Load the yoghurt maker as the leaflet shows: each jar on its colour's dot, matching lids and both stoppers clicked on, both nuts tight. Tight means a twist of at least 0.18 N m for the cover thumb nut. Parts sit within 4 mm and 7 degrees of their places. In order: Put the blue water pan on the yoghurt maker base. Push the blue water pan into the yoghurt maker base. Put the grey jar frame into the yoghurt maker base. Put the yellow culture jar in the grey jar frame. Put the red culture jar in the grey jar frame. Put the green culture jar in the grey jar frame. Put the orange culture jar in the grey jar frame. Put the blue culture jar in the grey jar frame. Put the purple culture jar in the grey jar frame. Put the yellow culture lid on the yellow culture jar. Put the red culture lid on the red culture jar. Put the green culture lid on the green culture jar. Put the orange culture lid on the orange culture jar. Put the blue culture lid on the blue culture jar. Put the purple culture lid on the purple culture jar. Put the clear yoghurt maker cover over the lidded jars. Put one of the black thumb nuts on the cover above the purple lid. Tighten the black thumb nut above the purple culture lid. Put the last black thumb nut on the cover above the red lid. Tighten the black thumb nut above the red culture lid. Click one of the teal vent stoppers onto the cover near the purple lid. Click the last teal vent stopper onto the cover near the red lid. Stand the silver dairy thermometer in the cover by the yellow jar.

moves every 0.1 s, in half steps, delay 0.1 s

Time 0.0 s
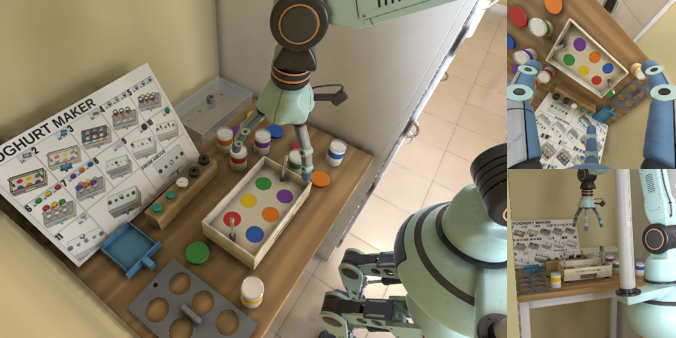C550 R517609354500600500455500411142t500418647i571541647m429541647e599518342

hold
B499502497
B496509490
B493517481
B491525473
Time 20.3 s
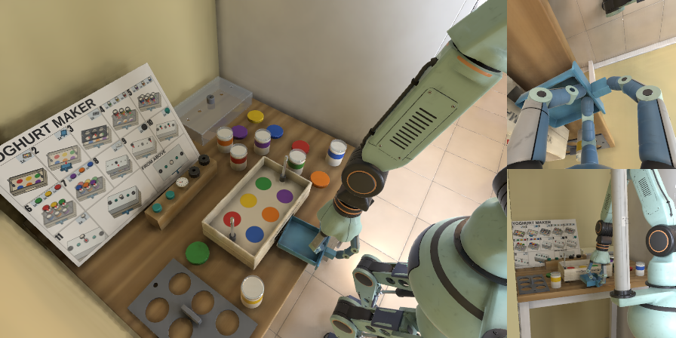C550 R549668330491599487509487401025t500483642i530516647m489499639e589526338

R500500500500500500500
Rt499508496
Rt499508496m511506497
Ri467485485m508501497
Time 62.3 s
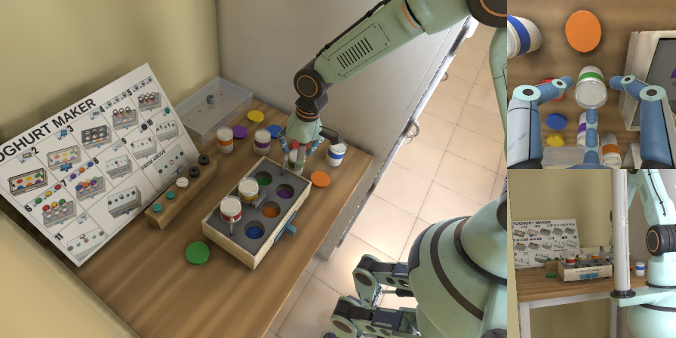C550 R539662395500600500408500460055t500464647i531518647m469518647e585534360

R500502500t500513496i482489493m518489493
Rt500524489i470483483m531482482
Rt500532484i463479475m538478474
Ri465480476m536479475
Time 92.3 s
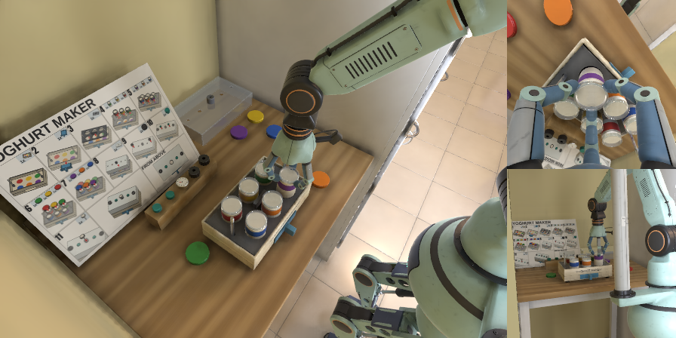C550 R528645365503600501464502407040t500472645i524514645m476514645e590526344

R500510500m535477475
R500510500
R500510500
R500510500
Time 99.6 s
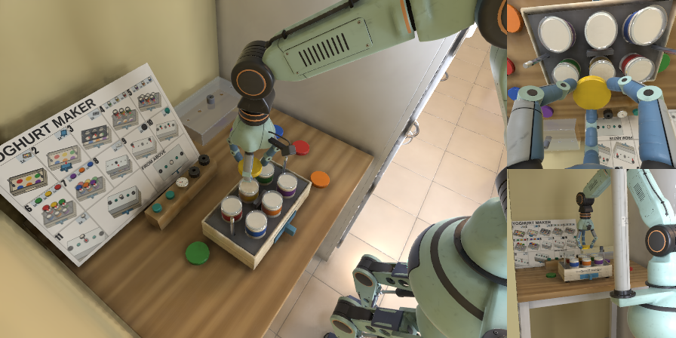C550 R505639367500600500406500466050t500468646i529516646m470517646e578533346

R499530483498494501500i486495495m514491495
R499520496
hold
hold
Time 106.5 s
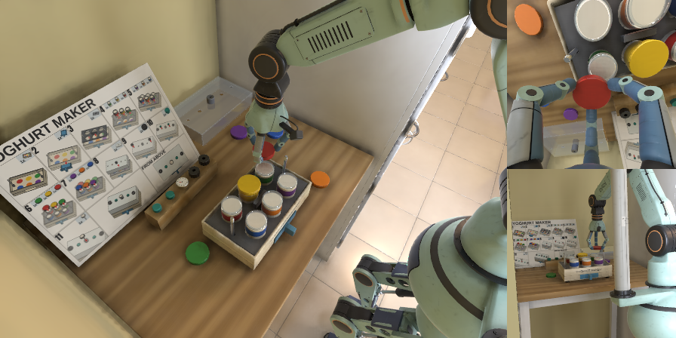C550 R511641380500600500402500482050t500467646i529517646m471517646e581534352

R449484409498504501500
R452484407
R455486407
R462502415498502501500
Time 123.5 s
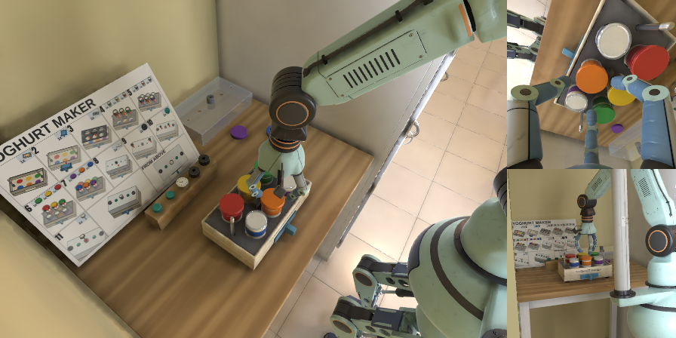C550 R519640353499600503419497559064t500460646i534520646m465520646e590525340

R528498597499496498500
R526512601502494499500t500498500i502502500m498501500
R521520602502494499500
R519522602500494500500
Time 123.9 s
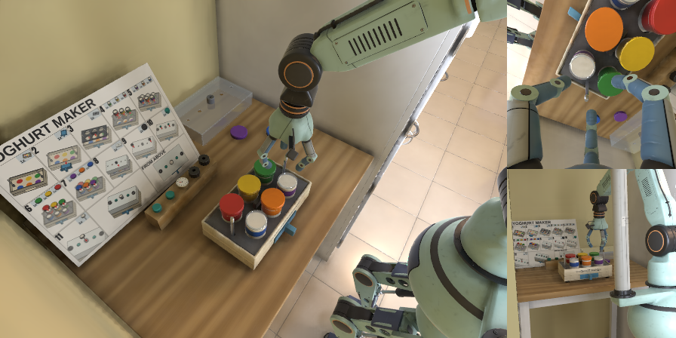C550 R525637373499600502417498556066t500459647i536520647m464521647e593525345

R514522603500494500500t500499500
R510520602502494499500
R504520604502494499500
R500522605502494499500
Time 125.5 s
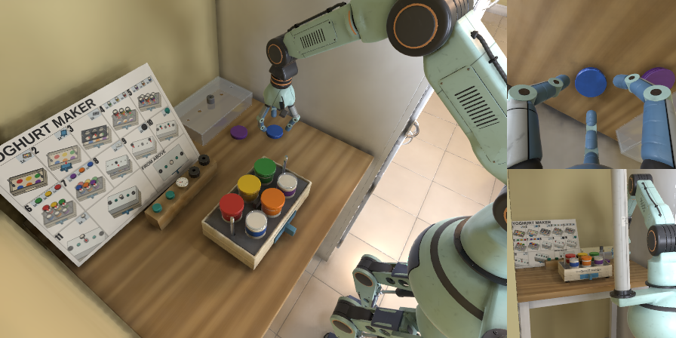C550 R525667435500600500411500545070t500457647i537522647m463521647e575557381

R500516497
R500532497
R500538500
R500534500t500506500i495497500m505497500
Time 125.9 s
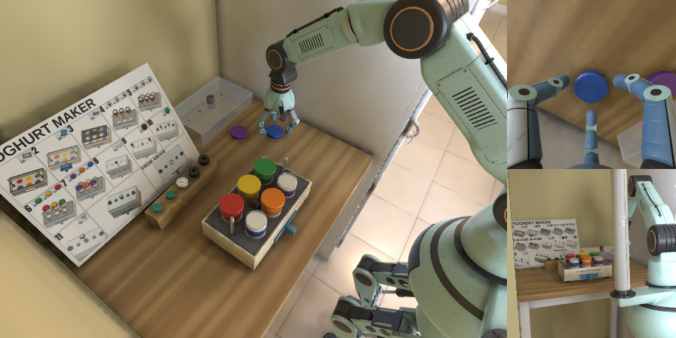C550 R525672434500600500411500545070t500457647i537522647m463521647e575559382

R500522500t500512500i490494500m511494500
Rt500512500i490494500m511494500
Rt500502499i497498499m503498499
Rt500505498i492496497m508495497
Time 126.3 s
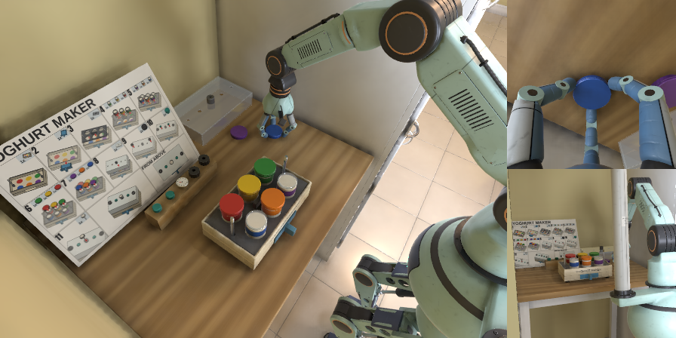C550 R525675435499600500411499545053t500467647i530518647m469518647e574561383

Rt500509497i487493496m513492495
Rt500511497i487492496m514492496
R500500500
R499488498
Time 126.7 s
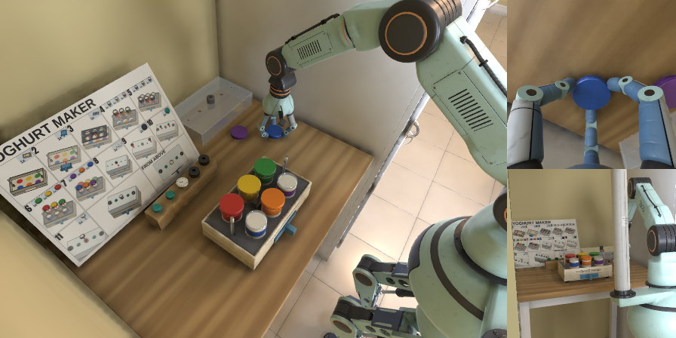C550 R526675435500600500411500545051t500467646i529517646m471517646e574561383

R497468497
R497436490500498500500
R493416480
R485410460500498500500
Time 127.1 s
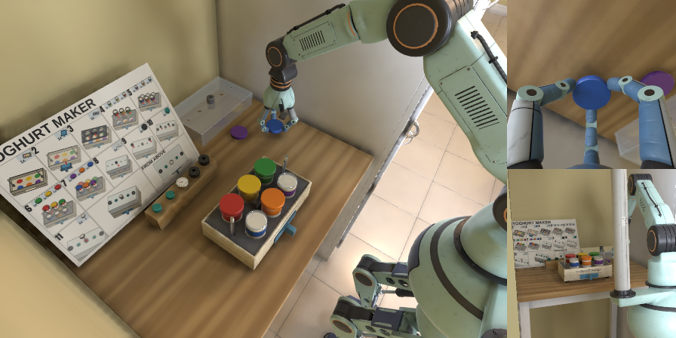C550 R525666433500600500410499544051t500467646i529516646m471517646e575557381

R476420441
R472434427500498500500
R470448415
R469462408499498498500
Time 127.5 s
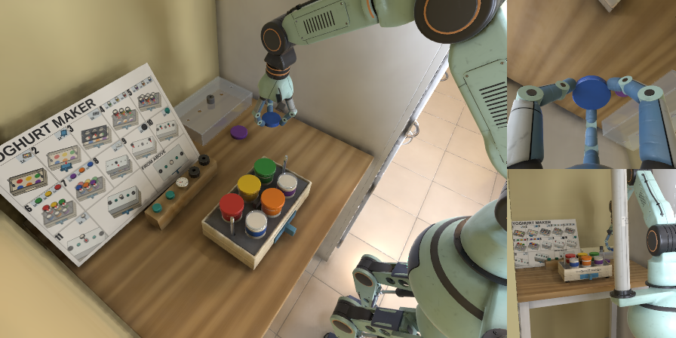C550 R519649419499600501410499543050t500467646i529516646m471517646e578545371

R470472402499496498500
R471480398
R474484396498498501500
R476486394498498501500
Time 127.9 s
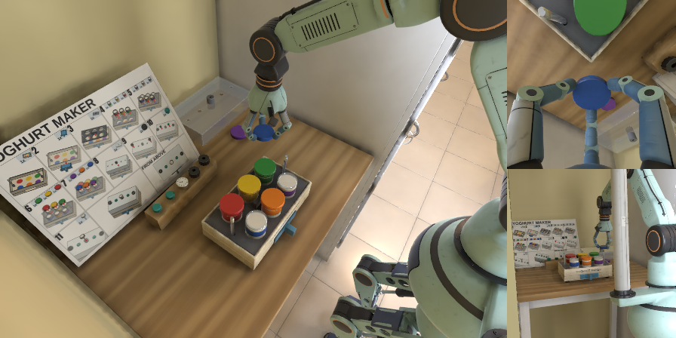C550 R513643398500600501409499541050t500468646i529516646m471517646e578538360

R480486396
R484486395497496500500m513491495
R489486397
R490486396500498500500
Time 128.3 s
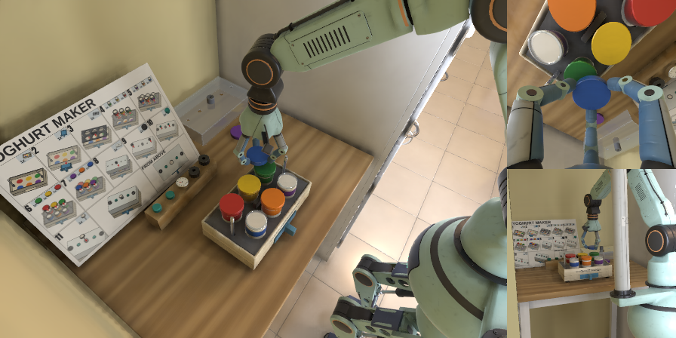C550 R509640375499600501408499539050t500468646i529516646m471516646e580534350

R493486393500498500500
R496486393
R500490395497498500500
R502504407497498500500
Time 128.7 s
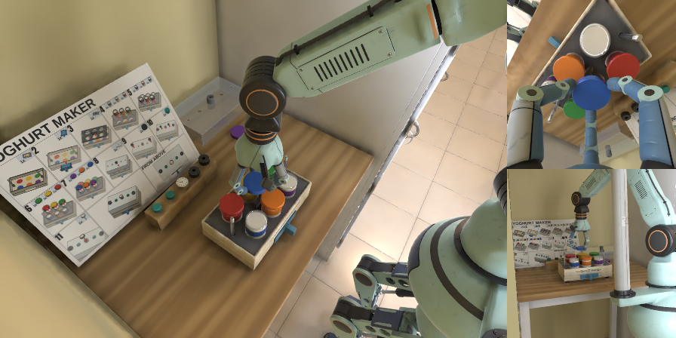C550 R508637351499600501407499538050t500467646i529516646m471516646e582530341

R502520422
R502530453
R500532482
R500520497
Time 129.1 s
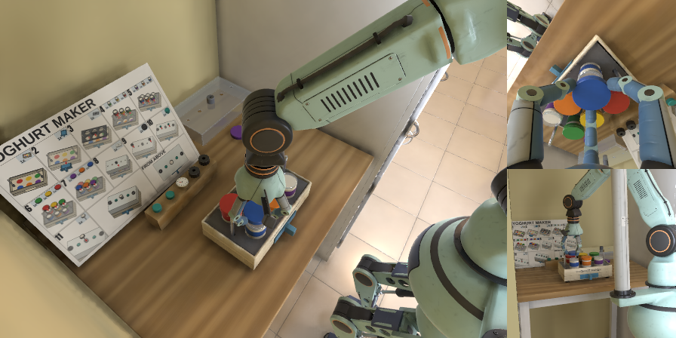C550 R508641337499600501407499537050t500467646i529516646m471516646e581530336

R500506500500498500500
R500500500500498500500
R500500500
R501502502
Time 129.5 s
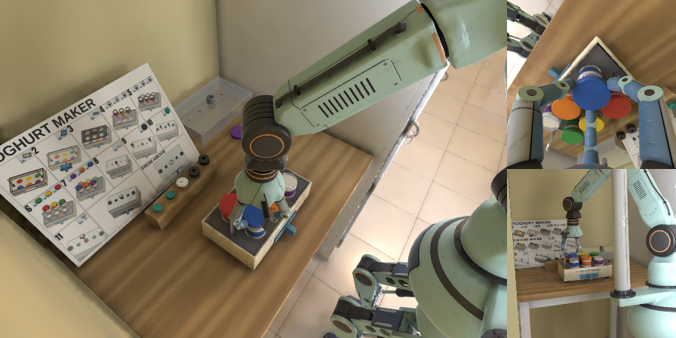C550 R508643337499600501407499536050t500467646i529516646m471516646e580530336

R503510500
R504516502498500501500
R501518502
R500518500
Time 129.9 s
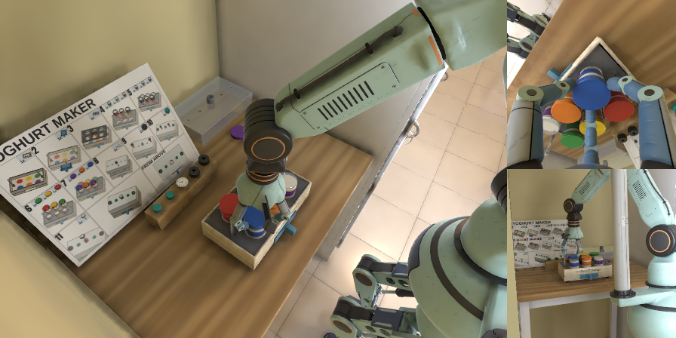C550 R509646337499600500407499537050t500467646i529516646m471516646e579531336

R500516500
R500514500m513493496
R500512500
R500512500
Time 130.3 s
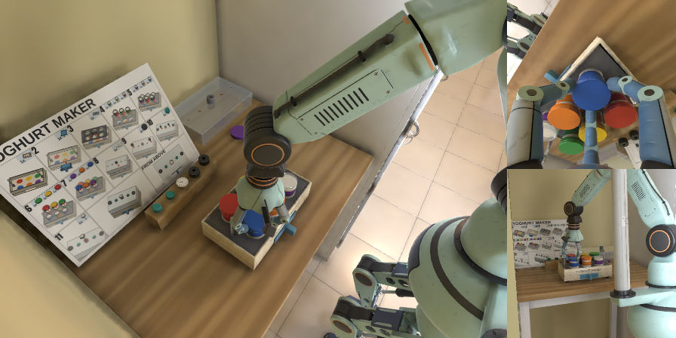C550 R508649337499600500407499537050t500468646i529516646m471516646e578532336

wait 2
R500506500t500507498i491495498m510494497
R500502500t500502499i497498499m503498499
R500500500t500499500i501500500m499500500
R500494500t500497500i503502500m498501500
R502482499t500496500i504502500m496502500
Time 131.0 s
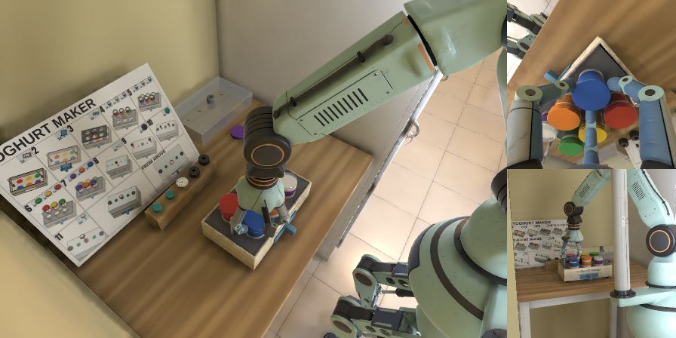C550 R509649337499600500407499537053t500466646i530517646m469517646e577532336

R500468503i503502500m497502500
R499456517500502500500t500497500
R497450534t500498500i501501500m499501500
R492466565500504500500t500498501i501501501m499501501
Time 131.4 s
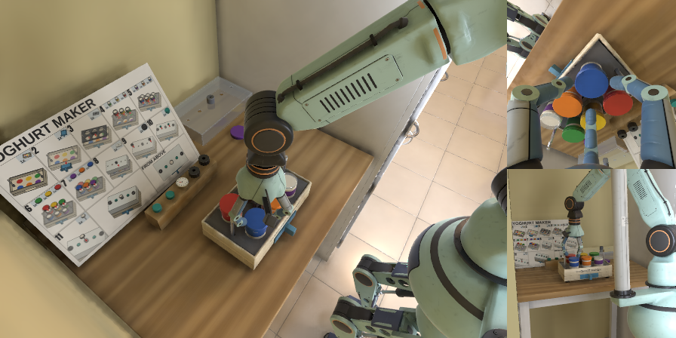C550 R508641340499600500407499537061t500462646i533519646m466519646e581530336

R487488590500506500500t500498501i501501501
R486500601500506497500m499501500
R486504607502506499500t500497500i503502500m498502500
R486506604500508500500
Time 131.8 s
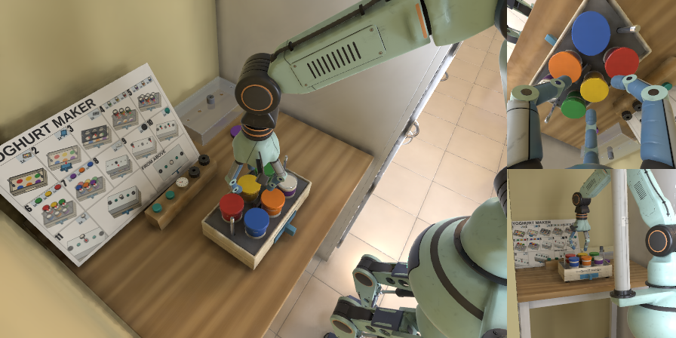C550 R506638359500600499409500541064t500460647i535520647m465520647e580531342

R486506604500508500500
R487506605503508500500m499501500
R487506605503508500500
R486506604503508500500
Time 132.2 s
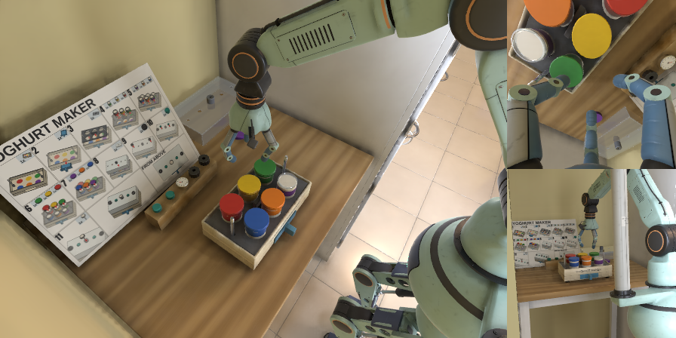C550 R503640382500600499411500546069t500457647i537521647m463521647e576537351

R486506604501508502500
R486508604500508500500
R486512604502508499500
R486522601503508500500
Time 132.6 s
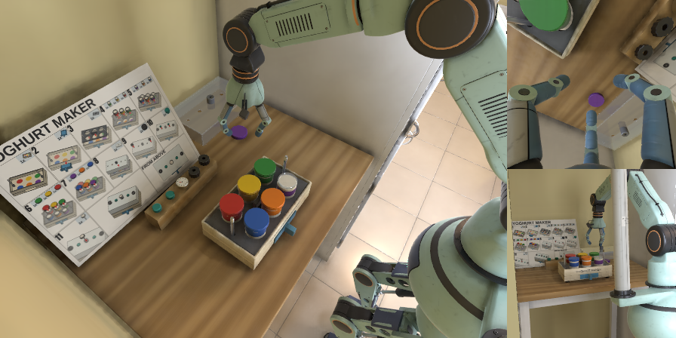C550 R500641405500600499414501552070t500457647i537521647m463521647e571546362

R487532595501508502500
R487550590501508502500
R489566577503506500500
R493578556503506500500
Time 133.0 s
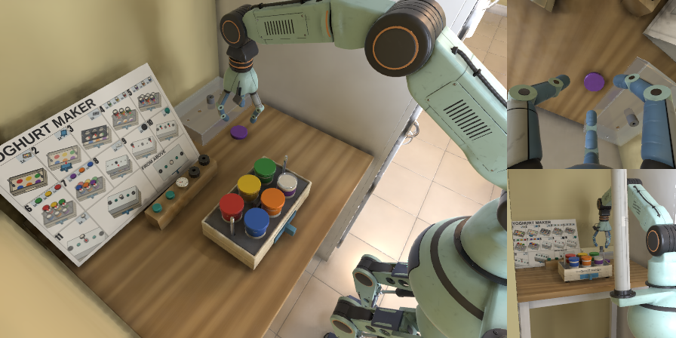C550 R497650426500600499418500557070t500457647i537521647m463521647e565562374

R493582535501506502500
R497570518
R498548507
R498520501
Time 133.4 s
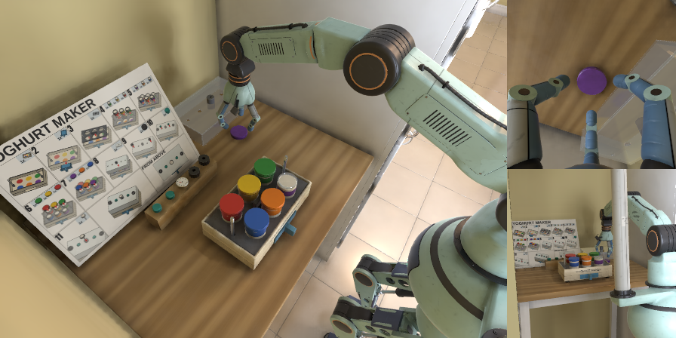C550 R496666433500600499419500559070t500457647i537522647m463521647e562577380

hold
hold
R499516498
R497534500
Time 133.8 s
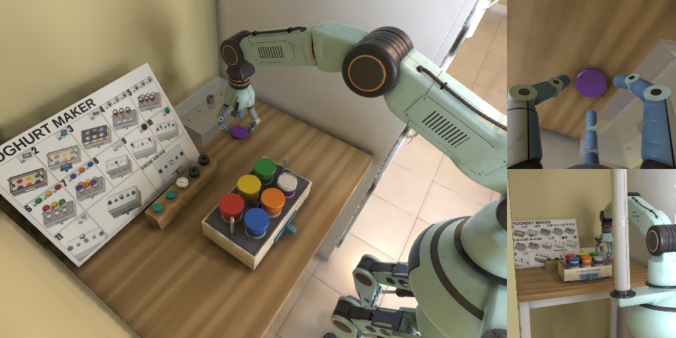C550 R496668433500600500419500559070t500457647i537522647m463521647e561578381

R498540501
R498534501t500506500i495497500m505497500
R500522500t500512500i490494500m510494500
R500508500t500512500i490494500m510494500
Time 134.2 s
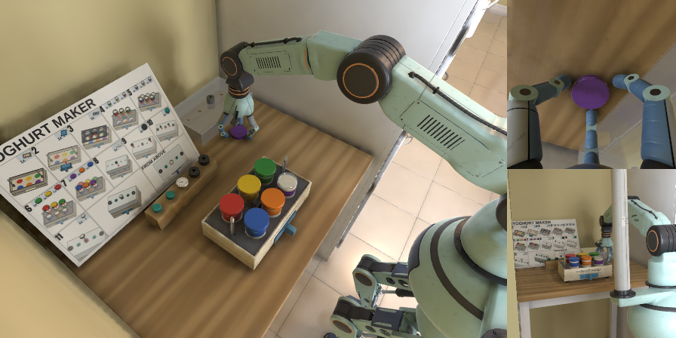C550 R496675433500600500419500559064t500461647i535520646m465520647e560583381

Rt500502499i497499499m503498499
Rt500505498i493496498m508495498
Rt500510497i488493496m513492496
Rt500511497i487493496m515492495
R500502497
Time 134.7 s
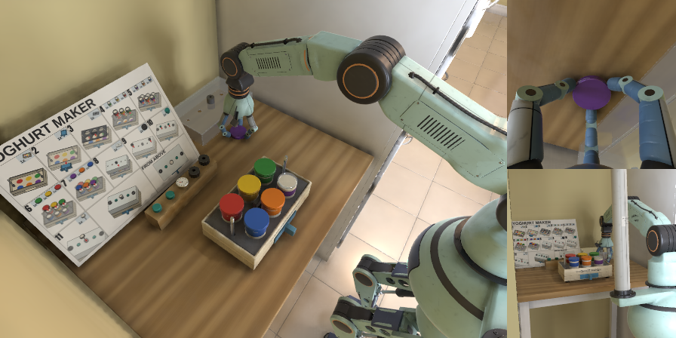C550 R496675433500600500419499559051t500467646i529517646m470517646e560583382

R500488497499502498500m513492496
R500466497i488492496
R505434490500504500500
R510412478500506500500
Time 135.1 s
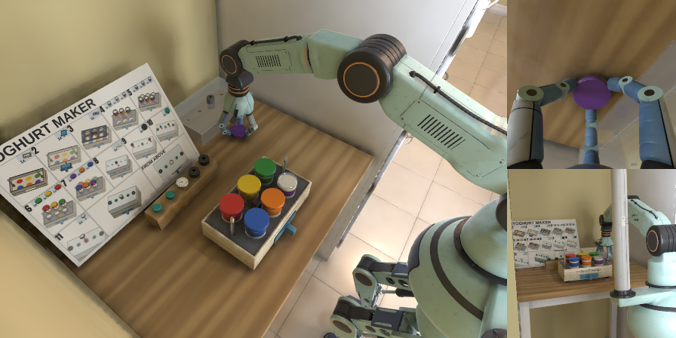C550 R496672433500600500420500560050t500468646i529517646m471517646e560581381

R519406460500506500500
R527412445500506500500
R534426432500508500500
R539436419499510498500
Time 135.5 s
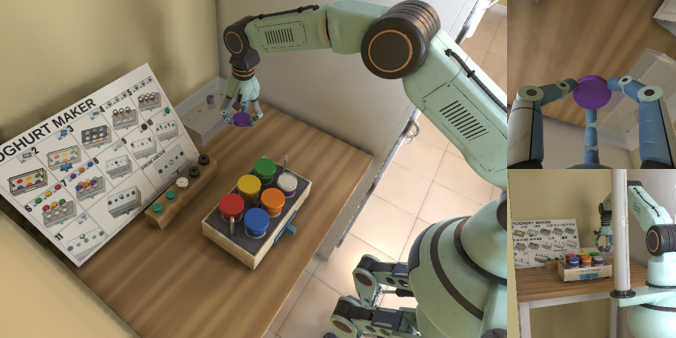C550 R500653425499600501423499563050t500468646i529516646m471516646e566562375

R541450410499510498500
R542462407499510498500
R543470406499510498500
R545472404499510498500
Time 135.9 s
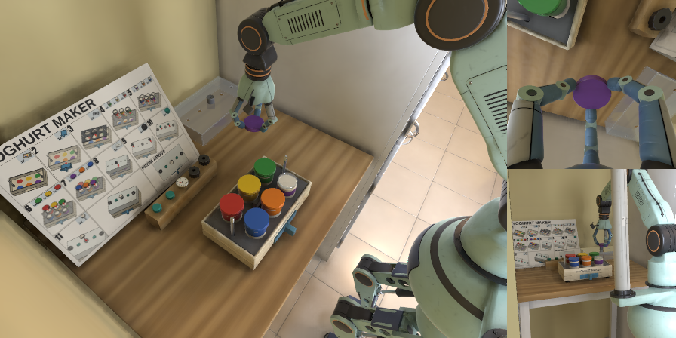C550 R508642406499600501428499569050t500468646i529516646m471516646e575542362

R546472403499508498500
R546474403497508500500
R546478403497510500500
R545486404499508498500
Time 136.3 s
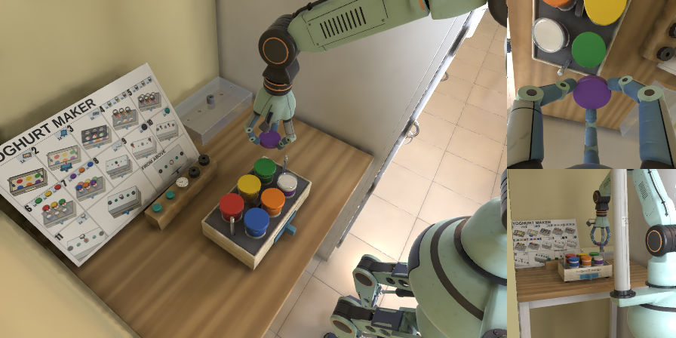C550 R517636387499600501432499573050t500468646i529516646m471516646e587530351

R538514418499506498500i487493496m513494496
R529540436499506498500
R516546463
R505540485497502500500
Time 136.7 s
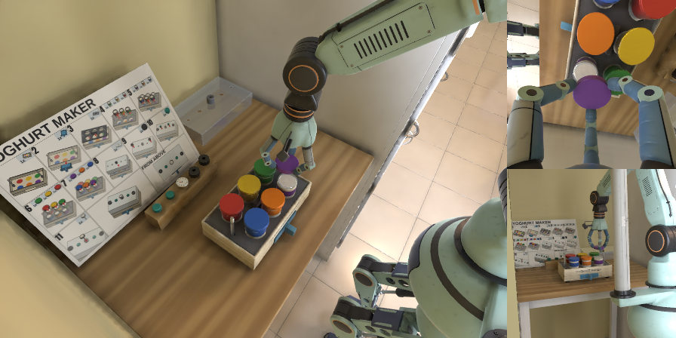C550 R527638367499600501437499577050t500468646i529516646m471516646e594524343

R500524497
hold
R500500500500500500500
hold
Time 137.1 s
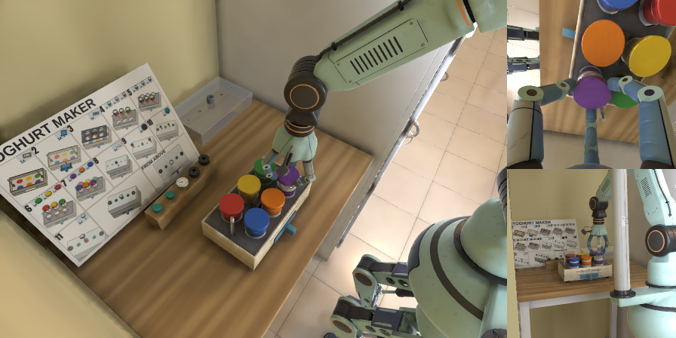C550 R527643365499600500437500578050t500468646i529516646m471516646e592525344

R500502500
R503508500503500497500
R504514499505500496500
R502518499
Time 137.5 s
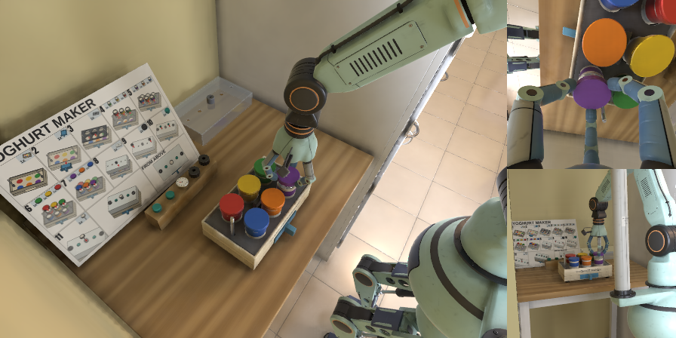C550 R528645365501600502437499578050t500468646i529516646m471516646e591525344

R500518500502500499500
R500514500
R500512500
R500512500
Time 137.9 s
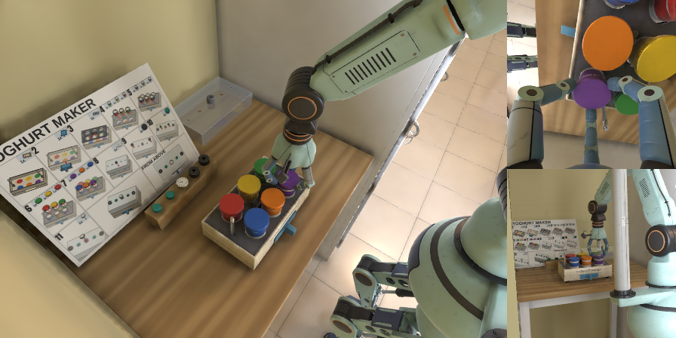C550 R528648365502600503437499578050t500468646i529516646m471516646e589527344

R500512500i487492496m514495496
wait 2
R500506500t500507498i490494497m510495497
R500502500t500502499i497498499m504498499
R500500500t500499500i501500500m499500500
R500494500t500497500i502501500m497502500
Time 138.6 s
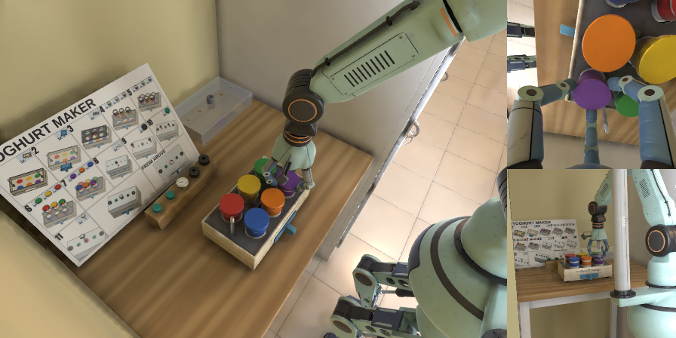C550 R528649365502600503437499578051t500468646i530517646m471517646e588527344

R500484500t500495500i504502500m496503500
R500472500t500494500i504503500m496503500
R500454500t500495501
R500442500
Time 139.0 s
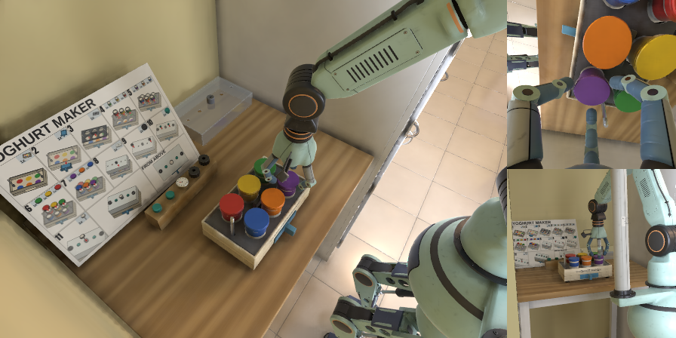C550 R528646365502600503437499578060t500462646i534519646m467519646e590526344

R502450499
R500466500
R500484500i500500501
hold
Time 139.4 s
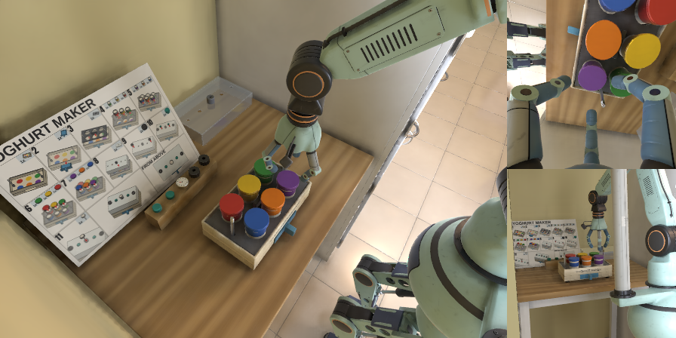C550 R528635365501600503437499578065t500459647i535520646m465520646e596523342

hold
hold
B501502500
B506508500
B512515500
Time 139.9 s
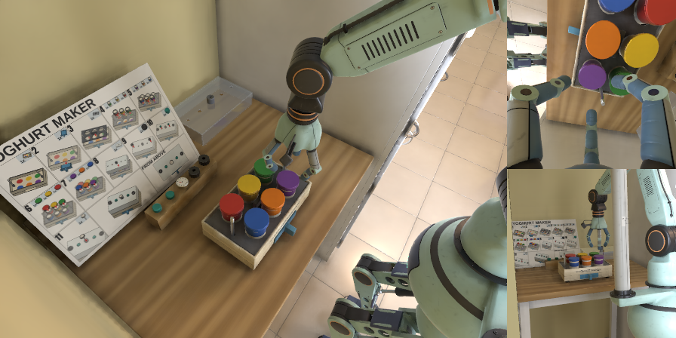C550 R528635365502600503437499578065t500459647i535520647m465520646e596523342

B517523500
B521528500
B523531501
B523530501
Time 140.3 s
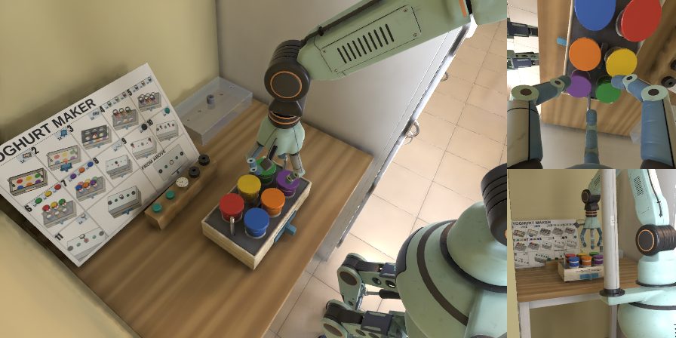C550 R517635361502600503437499578065t500459647i535520647m465520646e585523338

B521527500
B517523500
B512517500
B506508500
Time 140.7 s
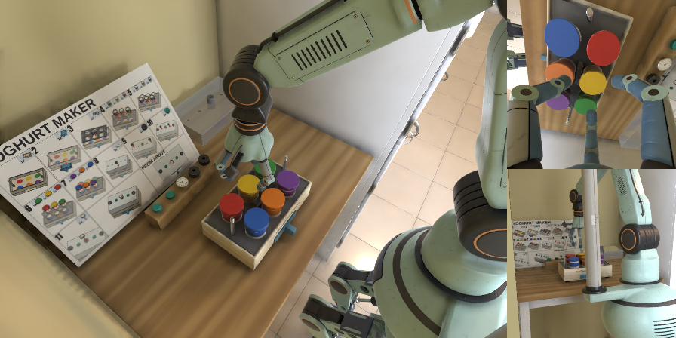C550 R502635357502600503437499578065t500459647i535520647m465520646e570523334

B507503500
B517503500
B531506500
B538508500
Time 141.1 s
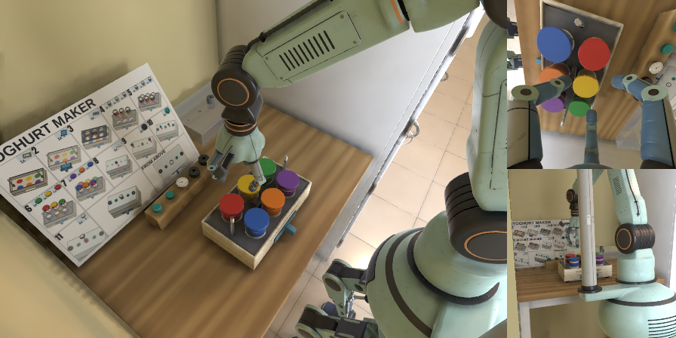C550 R498634357501600503437498578065t500459647i535520647m465520646e565523334

B535507500
B522504500
hold
hold
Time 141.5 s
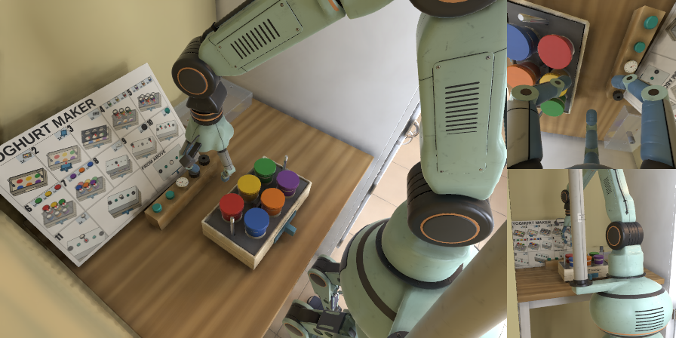C550 R483635364502600502437500578065t500459647i535520647m465520646e552523341

hold
hold
hold
hold
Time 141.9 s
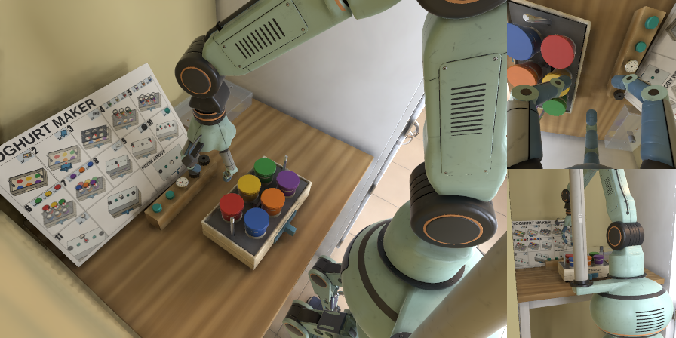C550 R485635363502600503437499578065t500459647i535520647m465520646e553523340

hold
R499502517500496500500
R494508539500490500500t500506500i494497500m504497501
R490512569500478500500t500502499i498499499m501499500
